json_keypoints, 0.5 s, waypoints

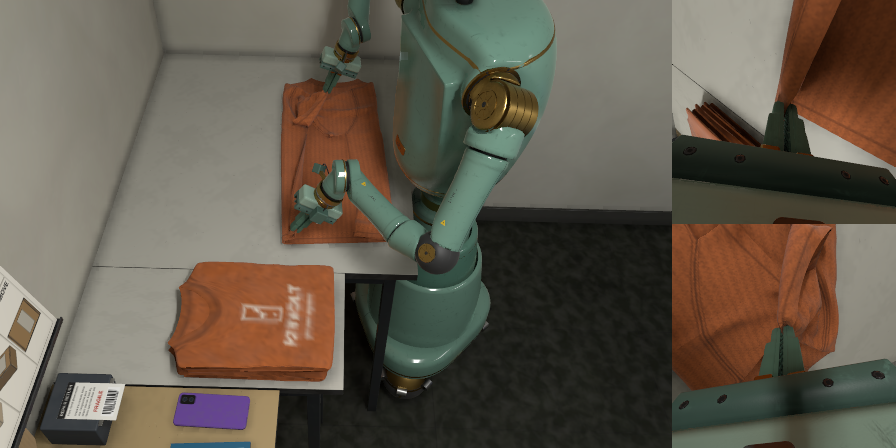R 226 -402 92, 36 -8 -93, 91 -20 36, 2. L 431 70 50, 55 -12 -83, -81 18 -56, 4. Base. Camera 635 1085 1255, -19 -63 -76, -96 27 2
{"right": {"points": [183.1, -391.4, 204.1, 215.8, -399.3, 88.4, 235.6, -403.7, 96.3]}, "left": {"points": [365.3, 84.1, 149.5, 422.0, 71.8, 43.8, 440.9, 67.6, 57.1]}, "base": [0.0, 0.0, 0.000]}

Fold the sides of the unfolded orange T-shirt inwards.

{"right": {"points": [140.8, -381.2, 160.2, 188.1, -392.6, 50.0, 205.2, -396.4, 59.6]}, "left": {"points": [352.0, 85.4, 136.6, 415.7, 71.9, 35.3, 431.2, 68.4, 47.5]}}
